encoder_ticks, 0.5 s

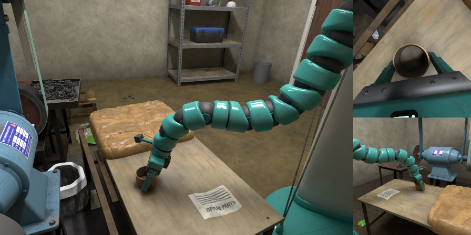R joints 74 6 -4 18 -6 -24 -3, 303 -682 25, 12 -32 -94, -94 -35 0, 89. Torso joints 514. Camera 852 -350 598, -82 -35 -46, -41 91 5
2893,2116,2006,2256,1980,1778,2015,89,514

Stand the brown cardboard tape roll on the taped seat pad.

2892,2117,2006,2256,1980,1777,2015,81,514
